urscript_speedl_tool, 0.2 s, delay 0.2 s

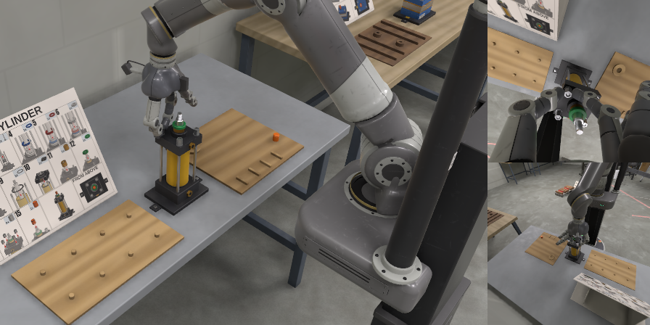R -120 882 1253, 0 100 -1, 36 0 93, 13, tips 0 -21 176, 30 124 158, 0 16 178, -30 122 160. Base. Camera 1101, 6 62 79, 100 -10 0

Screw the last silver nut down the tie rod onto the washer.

speedl(in_tool([0.002, -0.001, 0.002, -0.01, -0.01, -2.05]), a=5)
rq_move(228)
set_thumb([0.000, 0.020, 0.000])
set_index([0.000, 0.000, 0.000])
set_middle([0.000, -0.016, 0.000])
set_ring([0.000, 0.000, 0.000])
set_base([0.000, 0.000, 0.00])
